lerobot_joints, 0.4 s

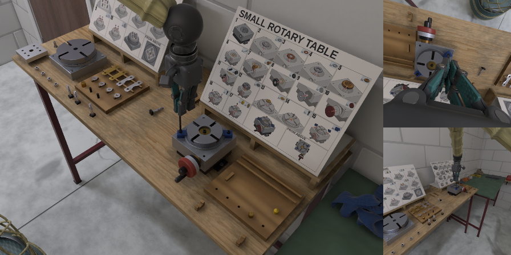R joints 128 -15 -51 104 -124 60 122, 684 -491 1041, 0 0 -100, 15 99 0, 4. Torso joints 655. Base. Camera 181 -946 1650, 53 45 -71, 65 -76 0
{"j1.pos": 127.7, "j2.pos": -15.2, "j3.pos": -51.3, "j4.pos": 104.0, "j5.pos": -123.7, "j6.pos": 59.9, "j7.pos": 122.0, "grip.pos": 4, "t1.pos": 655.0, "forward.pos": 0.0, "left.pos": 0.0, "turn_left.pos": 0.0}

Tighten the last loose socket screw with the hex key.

{"j1.pos": 127.6, "j2.pos": -14.7, "j3.pos": -51.5, "j4.pos": 103.6, "j5.pos": -124.1, "j6.pos": 60.3, "j7.pos": 139.2, "grip.pos": 0, "t1.pos": 654.1, "forward.pos": 0.0, "left.pos": 0.0, "turn_left.pos": 0.0}
